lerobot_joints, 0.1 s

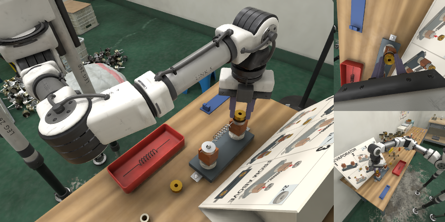R joints 23 97 -80 91 97 -99 -43, 740 213 103, 1 1 -100, 93 38 1, 27. Torso joints 529. Camera 870 -200 527, -48 53 -70, 80 60 -10
{"j1.pos": 23.3, "j2.pos": 97.0, "j3.pos": -79.8, "j4.pos": 91.3, "j5.pos": 97.3, "j6.pos": -99.2, "j7.pos": -43.0, "grip.pos": 24, "t1.pos": 529.1}

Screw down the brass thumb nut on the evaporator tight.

{"j1.pos": 23.4, "j2.pos": 98.3, "j3.pos": -81.3, "j4.pos": 91.1, "j5.pos": 98.7, "j6.pos": -97.7, "j7.pos": -15.9, "grip.pos": 16, "t1.pos": 530.7}
